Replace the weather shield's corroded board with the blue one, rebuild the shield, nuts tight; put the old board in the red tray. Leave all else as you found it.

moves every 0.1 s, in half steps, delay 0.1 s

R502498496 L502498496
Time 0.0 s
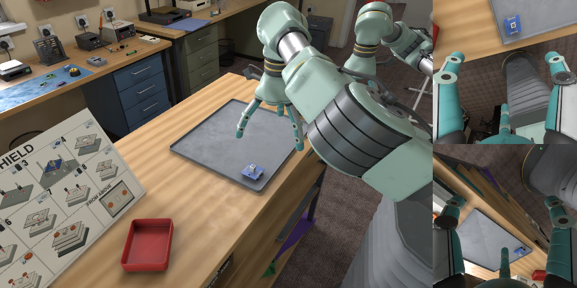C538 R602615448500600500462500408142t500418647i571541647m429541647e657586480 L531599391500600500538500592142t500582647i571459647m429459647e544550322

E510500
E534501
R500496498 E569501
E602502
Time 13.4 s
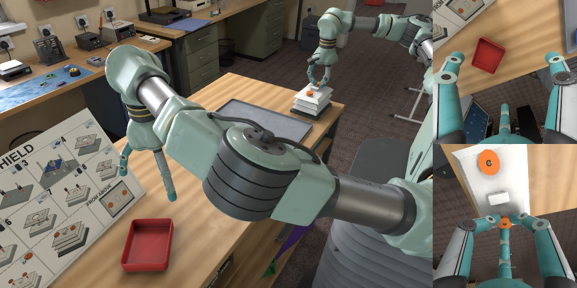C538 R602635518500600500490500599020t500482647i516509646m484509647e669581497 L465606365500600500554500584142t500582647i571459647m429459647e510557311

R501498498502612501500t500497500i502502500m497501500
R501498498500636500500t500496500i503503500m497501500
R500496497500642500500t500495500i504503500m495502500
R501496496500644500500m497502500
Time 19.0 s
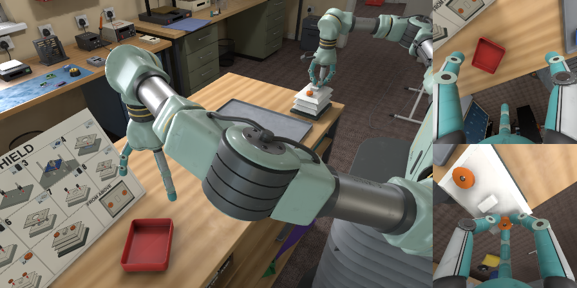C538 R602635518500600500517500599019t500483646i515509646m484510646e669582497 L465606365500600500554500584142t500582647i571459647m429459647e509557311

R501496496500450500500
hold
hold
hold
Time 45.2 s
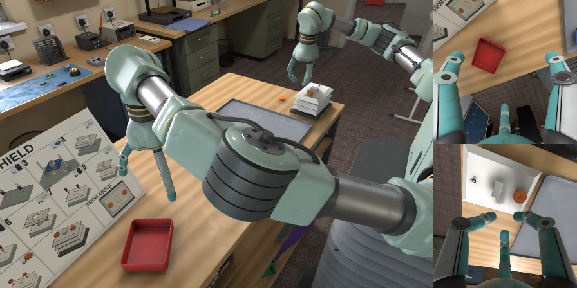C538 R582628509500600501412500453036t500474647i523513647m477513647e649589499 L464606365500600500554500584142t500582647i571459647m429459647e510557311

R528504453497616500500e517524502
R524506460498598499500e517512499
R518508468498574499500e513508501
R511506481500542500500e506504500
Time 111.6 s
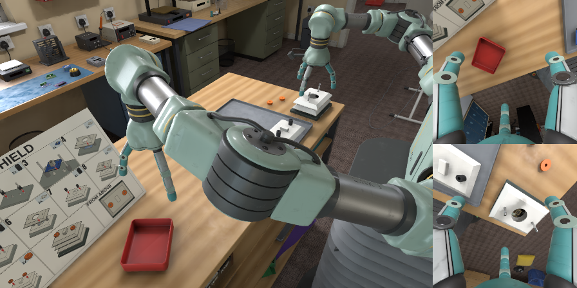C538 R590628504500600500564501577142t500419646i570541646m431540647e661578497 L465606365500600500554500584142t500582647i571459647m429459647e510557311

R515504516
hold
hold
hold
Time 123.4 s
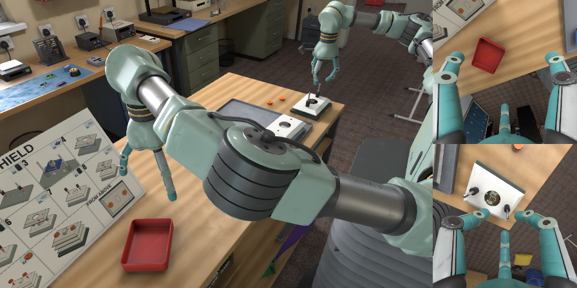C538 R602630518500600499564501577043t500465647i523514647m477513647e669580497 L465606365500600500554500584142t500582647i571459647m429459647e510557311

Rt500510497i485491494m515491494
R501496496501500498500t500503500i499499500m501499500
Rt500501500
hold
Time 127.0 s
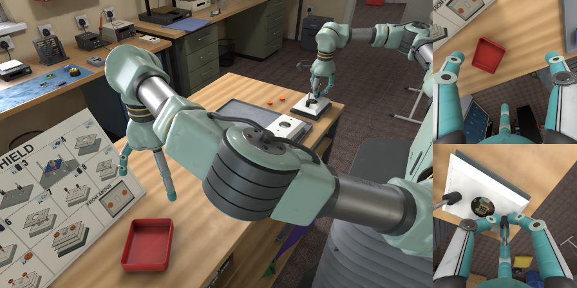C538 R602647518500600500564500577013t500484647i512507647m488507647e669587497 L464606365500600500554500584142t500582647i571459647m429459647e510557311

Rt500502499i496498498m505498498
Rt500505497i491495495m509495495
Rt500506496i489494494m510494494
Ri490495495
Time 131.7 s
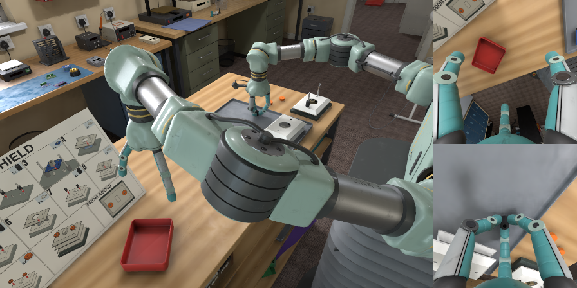C538 R536655499500600500564500577011t500486646i511506647m489507647e606590487 L464606365500600500554500584142t500582647i571459647m429459647e510557311

R503500500
hold
hold
hold
Rt500503499i495498498m505498498
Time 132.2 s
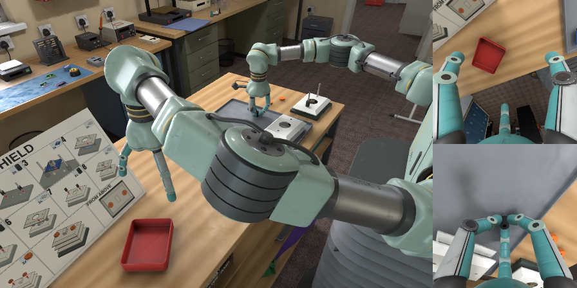C538 R536656499500600500564500577011t500486646i511506647m489507647e606590487 L464606365500600500554500584142t500582647i571459647m429459647e510557311

Rt500500501i499500500m501500500
R504496498t500498500i501501500m499501500
R504492498t500497500i502501500m498501500
R506472500t500496499i503502499m497502499
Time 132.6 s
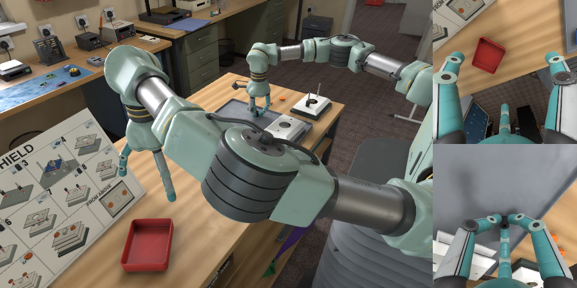C538 R536656499500600500564500577014t500484647i513507647m488507647e606590487 L464606365500600500554500584142t500582647i571459647m429459647e510557311

R511450499t500492499i508505499m492505499
R538434499t500494500
R569430496
R599432501
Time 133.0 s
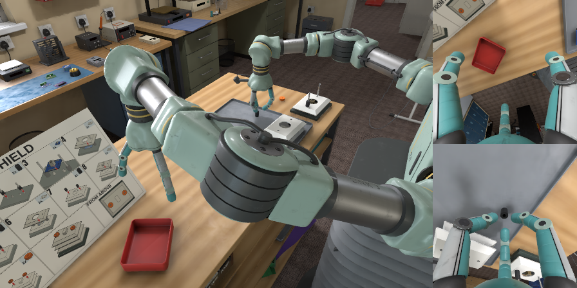C538 R539648499500600500564500577029t500477646i519511646m481511646e608586488 L464606365500600500554500584142t500582647i571459647m429459647e510557311

R612436502
R619438503
R619440500
R619444500
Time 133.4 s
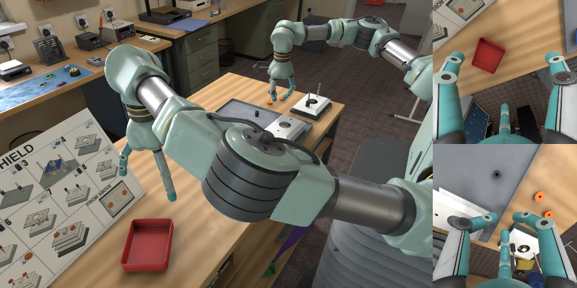C538 R561635500499600501564500577032t500476647i521512646m479512646e632578496 L464606365500600500554500584142t500582647i571459647m429459647e510557311

R619450500
R616466500
R606480499
R579496500
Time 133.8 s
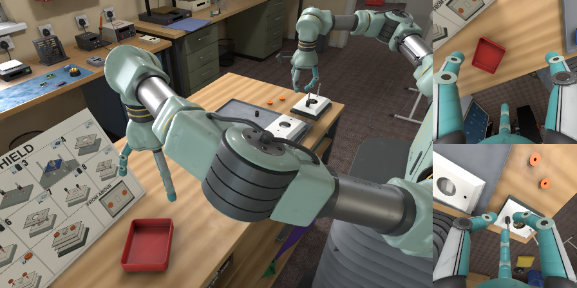C538 R581629500499600501564500577032t500476647i521512646m479512646e652576498 L464606365500600500554500584142t500582647i571459647m429459647e510557311

R550504501
hold
hold
hold
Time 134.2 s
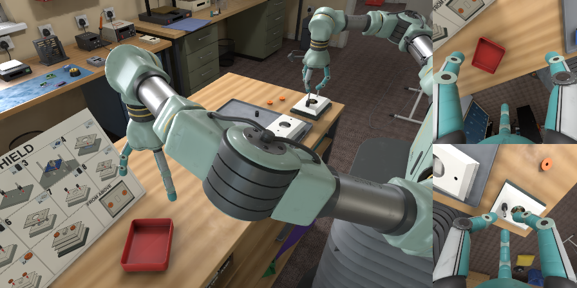C538 R588630500500600500564500577032t500476647i521512646m479512646e658577498 L465606365500600500554500584142t500582647i571459647m429459647e510557311

hold
hold
R503520497
R503542497
R501562498
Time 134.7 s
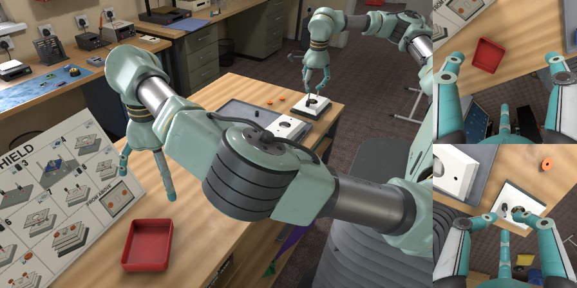C538 R587630500500600500564500577032t500476647i521512646m479512646e658578498 L464606365500600500554500584142t500582647i571459647m429459647e510557311

R498562499
R498552499
R500538497
R503526497
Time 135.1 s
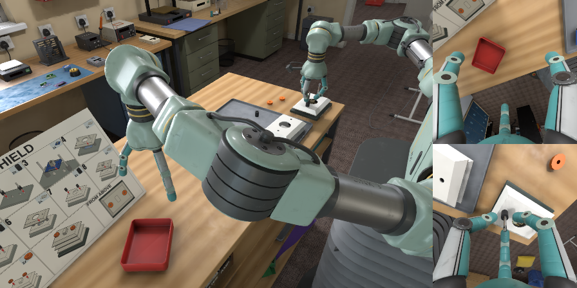C538 R587642500500600500564500577032t500476647i521512646m479512646e658583499 L464606365500600500554500584142t500582647i571459647m429459647e510557311

R503518497
R504512498
R501508498
R501504498
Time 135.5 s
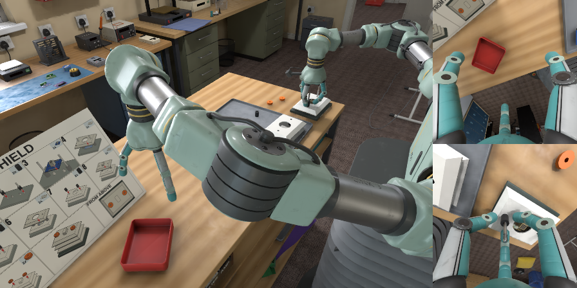C538 R587646500500600500564500577032t500476647i521512646m479512646e658585499 L464606365500600500554500584142t500582647i571459647m429459647e510557311

R501502498
hold
hold
hold
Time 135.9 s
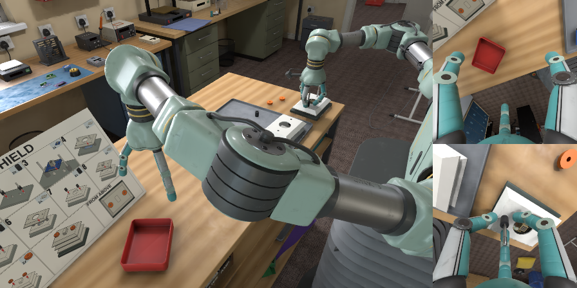C538 R587647500500600500564500577032t500476647i521512646m479512646e658585499 L464606365500600500554500584142t500582647i571459647m429459647e510557311

hold
hold
R500496497
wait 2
Rt500505500i496498500m504498500
hold
Rt500505500i496498500m504498500
Rt500505500i496498500m504497500
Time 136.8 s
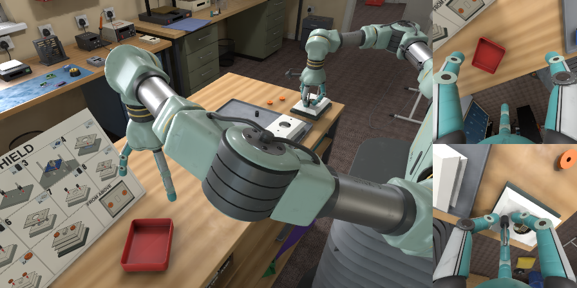C538 R587647500500600500564500577025t500480647i518511646m482511646e658585499 L464606365500600500554500584142t500582647i571459647m429459647e510557311

Rt500505500i496498500m504497500
Rt500505500i496498500
Rt500505500i496497500m504498500
Rt500501500i496497500m504498500
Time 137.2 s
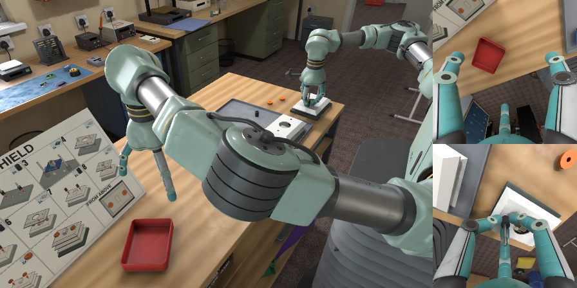C538 R587647500500600500564500577014t500486647i514508647m487508646e658585499 L464606365500600500554500584142t500582647i571459647m429459647e510557311

Rt500499500i500499500m504498500
Rm502499500
Rt500506498i495497498m503498498
Rt500509497i491495496m507496496
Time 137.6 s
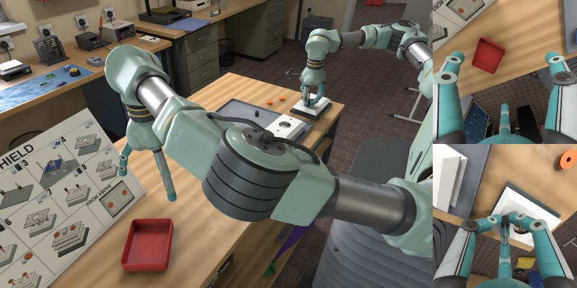C538 R587647500500600500564500577013t500485647i514508647m489507647e658585499 L464606365500600500554500584142t500582647i571459647m429459647e510557311

R500484497t500507498i492496497m505497497
R501460498m506497497
R501434498
R503418500i494495496
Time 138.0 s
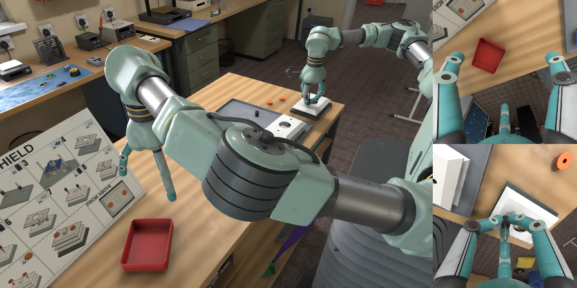C538 R587643500500600500564500577011t500487647i512508647m489506646e658584499 L464606365500600500554500584142t500582647i571459647m429459647e510557311

R497412497t500505497m506498497
R490410496
R462434489
R426472478
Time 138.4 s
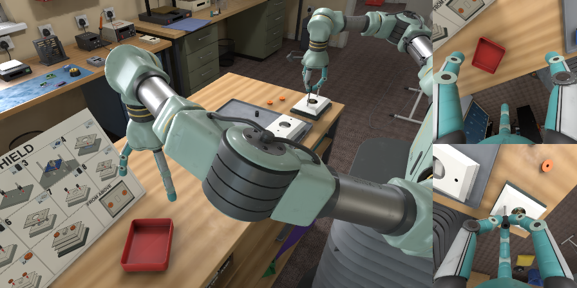C538 R585627500500600500564500577011t500487647i513508647m489506646e655576498 L465606365500600500554500584142t500582647i571459647m429459647e510557311

R396510468
R380532462
R379542459
R384546460t500506498i492495496m506498497
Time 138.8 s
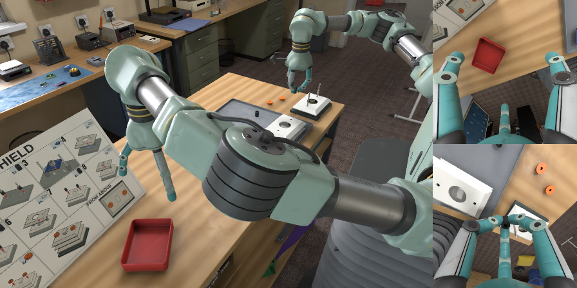C538 R568630495501600500564500577011t500487647i513508647m489506646e641575497 L464606365500600500554500584142t500582647i571459647m429459647e510557311

R385546461t500506497m507498496
R384544466t500507497i491494495m508497496
R384544466
R383542464
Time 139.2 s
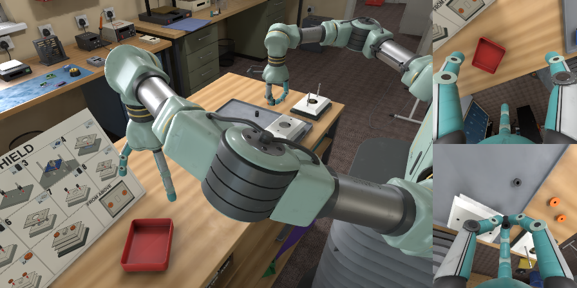C538 R544639488501600500564500577010t500488647i513508647m489506646e615580491 L464606365500600500554500584142t500582647i571459647m429459647e510557311

R387540466
R394536469
R416530475
R443520483
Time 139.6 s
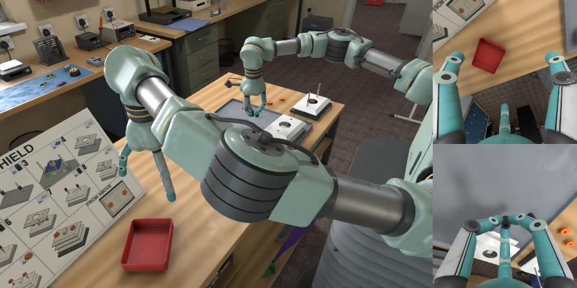C538 R525647482501600500564500577010t500488647i513508647m489506646e596585480 L464606365500600500554500584142t500582647i571459647m429459647e510557311

R471512491
Rt500504498i493496497m505499498
hold
hold
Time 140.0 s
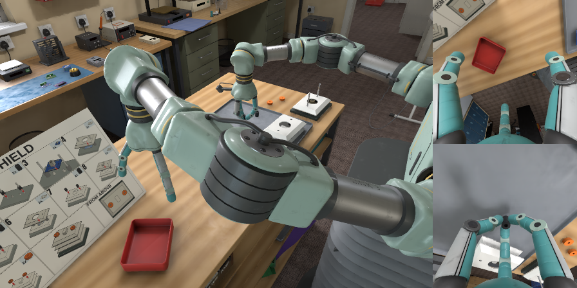C538 R521648481500600500564500577011t500488647i513508647m489507646e592586477 L464606365500600500554500584142t500582647i571459647m429459647e510557311

Ri492495496
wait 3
R504498501
hold
hold
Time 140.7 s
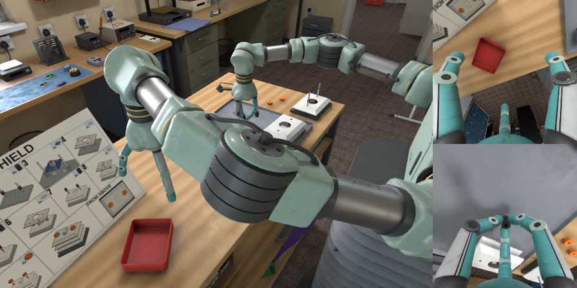C538 R521648481500600500564500577011t500488647i513508647m489507646e592586477 L464606365500600500554500584142t500582647i571459647m429459647e510557311

hold
R501510498
R501520498
R501528496
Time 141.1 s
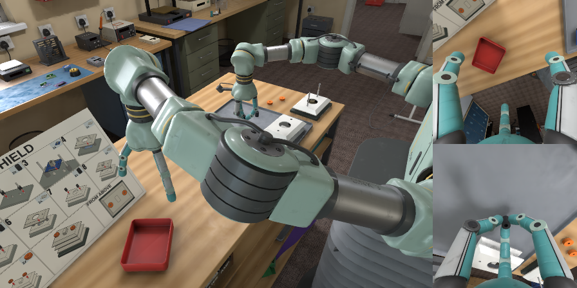C538 R521650481500600500564500577011t500488647i513508647m489507646e592587477 L464606365500600500554500584142t500582647i571459647m429459647e510557311

R501524496
R503518497
R501512498
R503508500
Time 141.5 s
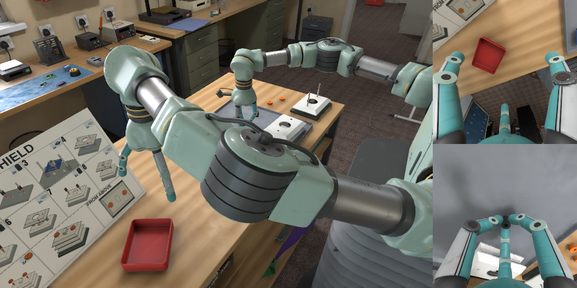C538 R521654481500600500564500577011t500488647i513508647m489507646e591590477 L464606365500600500554500584142t500582647i571459647m429459647e510557311

R501506498
R504504498
R504502498
hold
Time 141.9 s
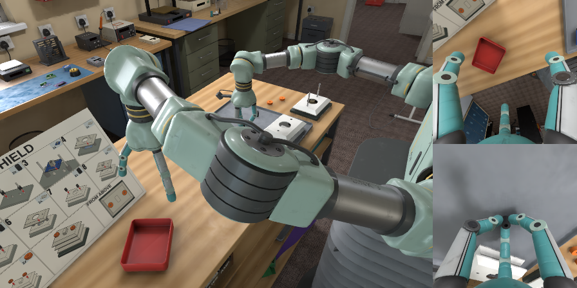C538 R520656481500600500564500577011t500488647i513508647m489507646e591590477 L464606365500600500554500584142t500582647i571459647m429459647e510557311

hold
R503498500t500503499i494497497m504499499
Rt500501500i498499499m501500500
R503496500t500499500i501500500m499500500
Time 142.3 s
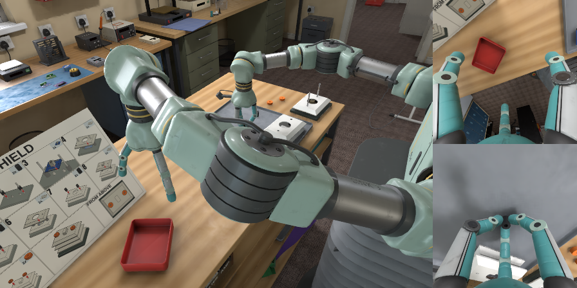C538 R520656481500600500564500577012t500487647i513508647m488507647e591590477 L464606365500600500554500584142t500582647i571459647m429459647e510557311

R504492498t500498500i502501500m498501500
R503474500t500497500i503501500m497502500
R504452501t500496500i504502500m496502500
R511430502t500488500i510505500m490506500
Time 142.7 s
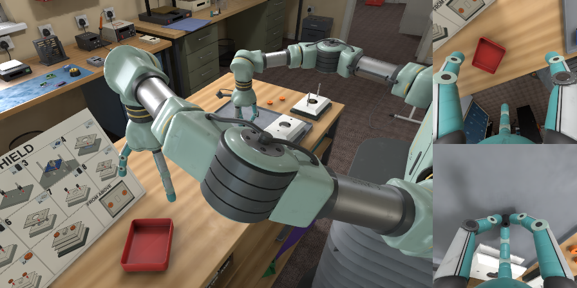C538 R520652481500600500564500577018t500484647i516510647m486509647e591588477 L464606365500600500554500584142t500582647i571459647m429459647e510557311

R526420504t500481500i516509500m483509500
R562424520t500475500i521512500m478512500
R599436535t500473500i523513500m476514500
R628444548t500473500i524514500m475515500
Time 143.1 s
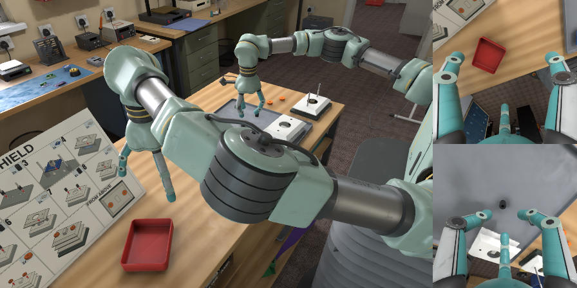C538 R526641483500600501564500577059t500462647i533519647m468518647e595582479 L464606365500600500554500584142t500582647i571459647m429459647e510557311

R638446545t500473499i525514499m475515499e624478562
R639448547t500475499i525514499m475514499
R641452548t500482500i519511499m481511499
R642462549t500488500
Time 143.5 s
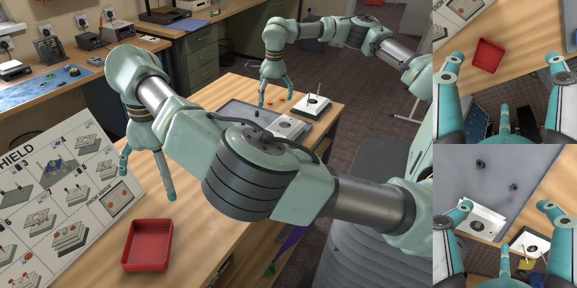C538 R553631493499600501564500577134t500426647i566538647m435538647e624576493 L464606365500600500554500584142t500582647i571459647m429459647e510556311

R644474548t500493500
R645486546
R642494544t500499500
R625502539
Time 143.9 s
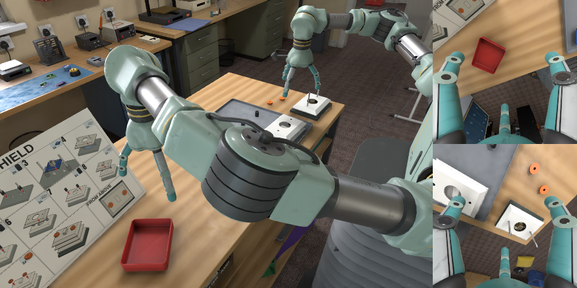C538 R578628502499600500564500577142t500419647i570540647m430540646e649575497 L464606365500600500554500584142t500582647i571459647m429459647e510557311

R599504533
R565506522
R539506513
R517504504
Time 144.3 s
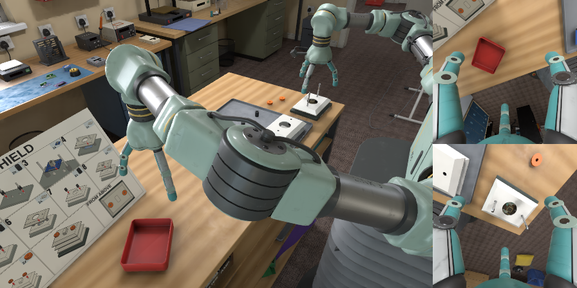C538 R592629507500600500564500577142t500419647i570540647m430540646e662578497 L465606365500600500554500584142t500582647i571459647m429459647e510557311

hold
R503498497
hold
hold
hold
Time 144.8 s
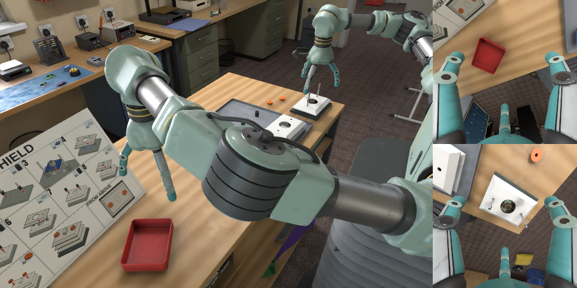C538 R593630507500600500564500577142t500419647i570540647m430540646e663578497 L464606365500600500554500584142t500582647i571459647m429459647e509557311

hold
R500496497
hold
R500496497
R500496497
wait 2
R501520498
R501544496
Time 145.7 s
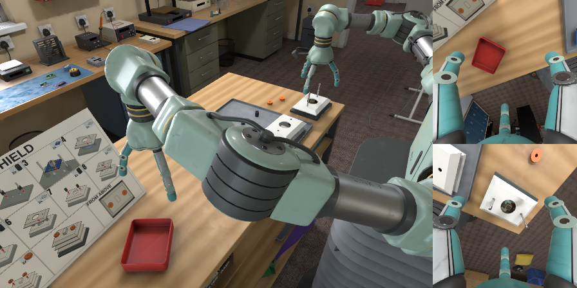C538 R593630507500600500564500577142t500419647i570540647m430540646e663578497 L464606365500600500554500584142t500582647i571459647m429459647e510557311

R503568497
R501574496
R501574498
R500568497
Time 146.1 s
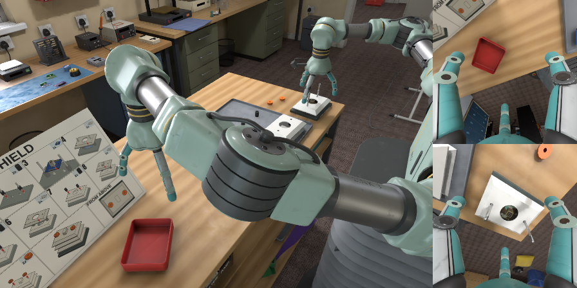C538 R593643507500600500564500577142t500419647i570540647m430540646e663584498 L464606365500600500554500584142t500582647i571459647m429459647e510557311

R501554498
R500540497
R500526497
R500518497
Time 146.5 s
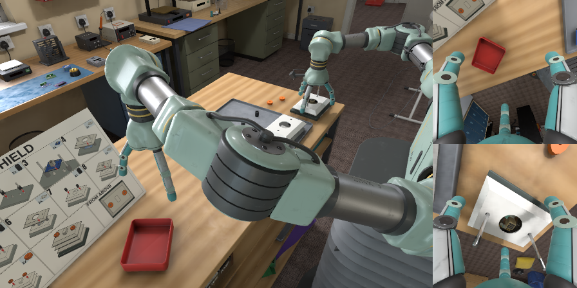C538 R593652507500600500564500577142t500419647i570540647m430540646e663588498 L464606365500600500554500584142t500582647i571459647m429459647e510557311

R500510497
R501506498
R501504498
hold
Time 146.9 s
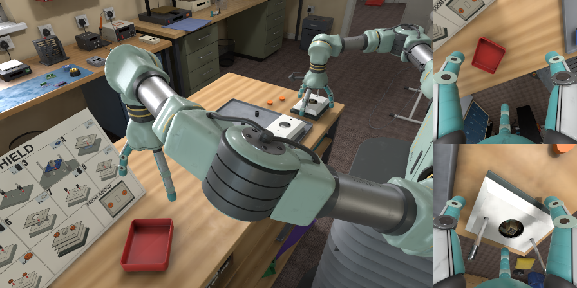C538 R593654507500600500564500577142t500419647i570540647m430540646e663588498 L464606365500600500554500584142t500582647i571459647m429459647e510557311

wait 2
Rt500504500i496498500m504497501
Rt500505500i496497500m505497501
Ri496498500m505497500
Rt500503500i496498500m504498500
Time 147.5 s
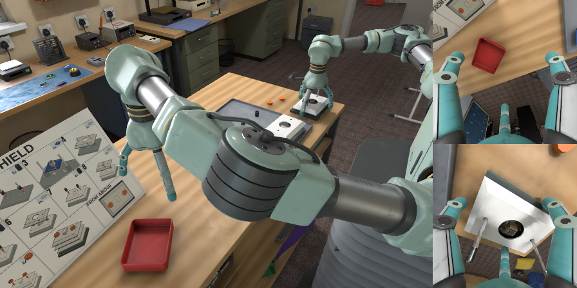C538 R593654507500600500564500577134t500424647i565538647m436537647e663588499 L464606365500600500554500584142t500582647i571459647m429459647e510557311

Rt500503500i496498500m503498500
Ri496498500m504498500
Rt500503500i497498500m504498500
Rt500503500i497498500m504498500
Rt500503500i497498500m504498500
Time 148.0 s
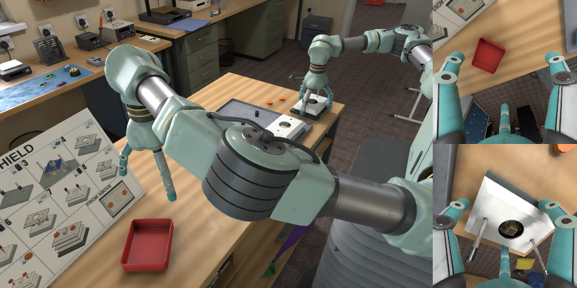C538 R593654507500600500564500577126t500428647i561535647m440535647e663588499 L464606365500600500554500584142t500582647i571459647m429459647e510557311

Rt500503500i497498500m504498500
Rt500503500i501500500m499500500
Rt500503500
Rt500503500
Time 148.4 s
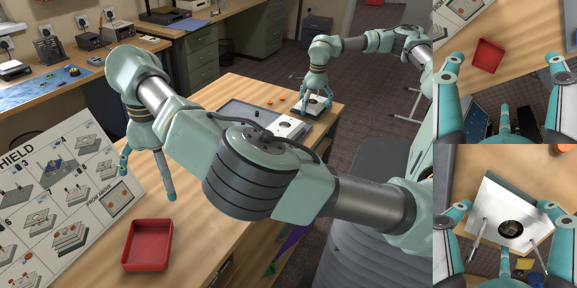C538 R593654507500600500564500577121t500432647i560534647m441534647e663588499 L464606365500600500554500584142t500582647i571459647m429459647e510557311

Rt500501500i496498501m505498501
Rt500503500i491495501m509495501
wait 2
Rt500503501i493498501
Rm507498501
hold
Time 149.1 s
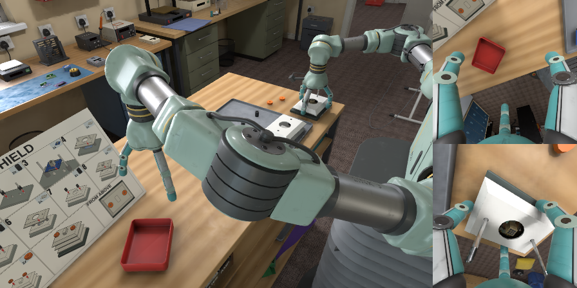C538 R593654507500600500564500577116t500434648i558532647m442532647e663588499 L464606365500600500554500584142t500582647i571459647m429459647e510557311

Rt500503500
hold
R501494498m508498501
R500474500
R500450500
R500426500
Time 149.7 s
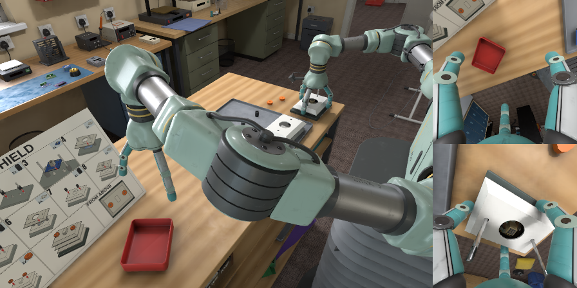C538 R593653507500600500564500577116t500434647i558533647m442532647e663588498 L464606365500600500554500584142t500582647i571459647m429459647e510557311

R501414498
R503408500500498500500
R496408499
R475420492
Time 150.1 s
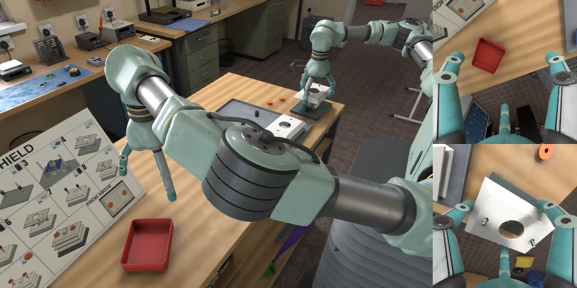C538 R593638507500600500564500577116t500434647i559532647m442532647e663581498 L464606365500600500554500584142t500582647i571459647m429459647e510557311

R443434483
R412460474
R387480468
R375498464500502500500
